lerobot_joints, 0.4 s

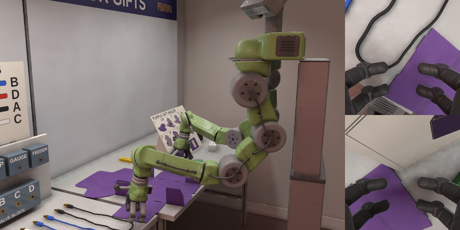R joints 19 -5 40 69 148 122 -114, 519 -306 19, 16 12 -98, -56 -81 -19, 40, tips 18 -28 131, 18 28 130, -18 28 130, -18 -28 131. L joints 17 -25 54 76 150 113 -107, 471 285 20, 23 -6 -97, 57 -80 19, 40, tips 18 28 131, 18 -28 131, -18 -27 131, -18 28 131. Torso joints 718. Base. Camera -97 1303 635, 37 -91 -20, -93 -37 0
{"right_j1.pos": 19.2, "right_j2.pos": -4.5, "right_j3.pos": 40.4, "right_j4.pos": 69.2, "right_j5.pos": 147.8, "right_j6.pos": 121.6, "right_j7.pos": -114.2, "right_grip.pos": 32, "right_thumb_x.pos": 18.4, "right_thumb_y.pos": -28.1, "right_thumb_z.pos": 130.6, "right_index_x.pos": 18.4, "right_index_y.pos": 28.2, "right_index_z.pos": 130.5, "right_middle_x.pos": -18.4, "right_middle_y.pos": 27.7, "right_middle_z.pos": 130.1, "right_ring_x.pos": -18.4, "right_ring_y.pos": -28.0, "right_ring_z.pos": 130.5, "left_j1.pos": 17.3, "left_j2.pos": -25.1, "left_j3.pos": 53.9, "left_j4.pos": 76.1, "left_j5.pos": 150.2, "left_j6.pos": 113.3, "left_j7.pos": -107.2, "left_grip.pos": 32, "left_thumb_x.pos": 18.4, "left_thumb_y.pos": 27.9, "left_thumb_z.pos": 130.8, "left_index_x.pos": 18.4, "left_index_y.pos": -27.9, "left_index_z.pos": 130.7, "left_middle_x.pos": -18.4, "left_middle_y.pos": -27.4, "left_middle_z.pos": 130.6, "left_ring_x.pos": -18.4, "left_ring_y.pos": 28.5, "left_ring_z.pos": 130.8, "t1.pos": 718.3, "forward.pos": 0.0, "left.pos": 0.0, "turn_left.pos": 0.0}

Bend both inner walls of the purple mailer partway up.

{"right_j1.pos": 19.0, "right_j2.pos": -4.3, "right_j3.pos": 38.2, "right_j4.pos": 69.0, "right_j5.pos": 150.1, "right_j6.pos": 118.0, "right_j7.pos": -112.3, "right_grip.pos": 32, "right_thumb_x.pos": 18.4, "right_thumb_y.pos": -28.5, "right_thumb_z.pos": 130.6, "right_index_x.pos": 18.4, "right_index_y.pos": 28.3, "right_index_z.pos": 130.4, "right_middle_x.pos": -18.4, "right_middle_y.pos": 28.0, "right_middle_z.pos": 130.2, "right_ring_x.pos": -18.4, "right_ring_y.pos": -28.2, "right_ring_z.pos": 130.4, "left_j1.pos": 17.1, "left_j2.pos": -27.1, "left_j3.pos": 51.8, "left_j4.pos": 78.1, "left_j5.pos": 151.9, "left_j6.pos": 109.2, "left_j7.pos": -105.0, "left_grip.pos": 31, "left_thumb_x.pos": 18.4, "left_thumb_y.pos": 28.3, "left_thumb_z.pos": 130.8, "left_index_x.pos": 18.4, "left_index_y.pos": -27.7, "left_index_z.pos": 130.8, "left_middle_x.pos": -18.4, "left_middle_y.pos": -27.5, "left_middle_z.pos": 130.8, "left_ring_x.pos": -18.4, "left_ring_y.pos": 28.5, "left_ring_z.pos": 130.8, "t1.pos": 718.3, "forward.pos": 0.0, "left.pos": 0.1, "turn_left.pos": 0.0}
